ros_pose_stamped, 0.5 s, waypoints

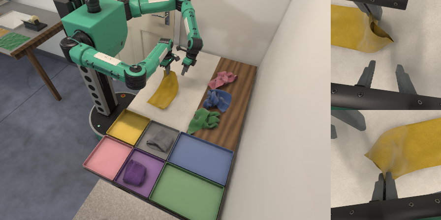R 482 83 122, 10 -1 -99, -13 -99 0, 2. L 588 116 138, -19 -15 -97, 9 98 -17, 42. Base. Camera 894 -853 1013, -26 56 -79, 91 42 0
right_pose: {position: {x: 0.4821, y: 0.0835, z: 0.1224}, orientation: {x: 0.997, y: -0.063, z: 0.052, w: 0.003}}
right_gripper: {position: 0.0023}
left_pose: {position: {x: 0.5879, y: 0.1160, z: 0.1377}, orientation: {x: -0.054, y: -0.991, z: 0.083, w: 0.091}}
left_gripper: {position: 0.0422}
base: {forward: 0.0000, left: 0.0000, turn_left: 0.000}

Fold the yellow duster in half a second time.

right_pose: {position: {x: 0.4811, y: 0.0779, z: 0.1245}, orientation: {x: 0.997, y: -0.063, z: 0.052, w: 0.003}}
right_gripper: {position: 0.0000}
left_pose: {position: {x: 0.5891, y: 0.1144, z: 0.1385}, orientation: {x: -0.054, y: -0.991, z: 0.081, w: 0.091}}
base: {forward: 0.0000, left: 0.0001, turn_left: 0.000}
